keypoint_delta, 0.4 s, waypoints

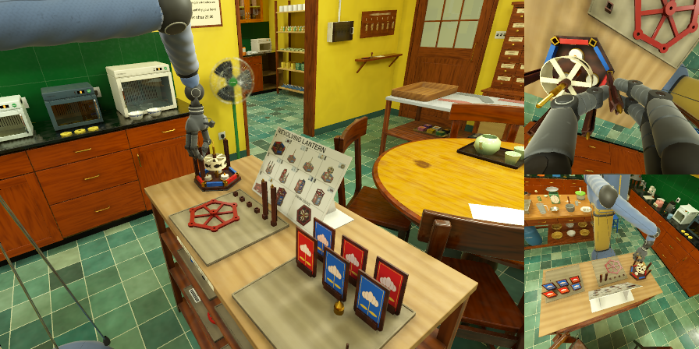R -290 508 1213, -4 100 -7, -52 -8 -85, 2, tips 0 -12 176, 15 12 177, -15 12 178. Base. Camera 679, -2 45 89, 100 5 0

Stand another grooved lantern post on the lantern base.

R500507499498500497502501505t500519490i500485493m500485494 B500500500
